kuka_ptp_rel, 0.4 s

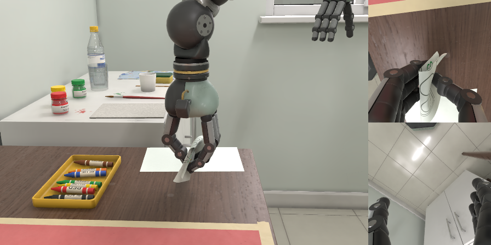R joints 133 -8 -122 69 -71 52 73, 558 51 1006, 0 0 -100, 0 100 0, 126, tips 0 -75 145, 23 74 147, 0 74 147, -23 74 147. L joints -44 123 9 68 -61 36 -52, 482 662 824, -1 0 -100, 82 57 -1, 0, tips 0 10 143, 23 -2 144, 0 -7 146, -23 -3 144. Torso joints 584. Camera 13 1084 1088, 73 -62 -29, -65 -76 -1

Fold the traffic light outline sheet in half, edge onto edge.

L: PTP_REL {A1 0.21, A2 0.04, A3 -0.10, A4 0.02, A5 -0.15, A6 0.06, A7 -0.09}
L: SET_thumb({thumb_x 0.0, thumb_y 6.6, thumb_z 4.0})
L: SET_index({index_x 0.0, index_y -2.3, index_z 1.7})
L: SET_middle({middle_x 0.0, middle_y -4.4, middle_z 2.5})
L: SET_ring({ring_x 0.0, ring_y -2.2, ring_z 1.7})
